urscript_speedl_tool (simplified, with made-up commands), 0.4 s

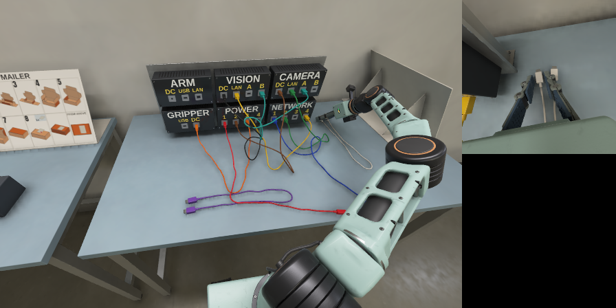R 452 534 784, -22 73 64, 94 0 33, 27. Base. Head -8 45. Camera 557, 0 71 71, 100 0 0

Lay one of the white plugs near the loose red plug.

speedl(in_tool([0.000, 0.000, -0.001, 0.00, 0.00, 0.00]), a=5)
rq_move(255)
set_base([0.000, 0.000, 0.000])
set_head([0.00, 0.00])
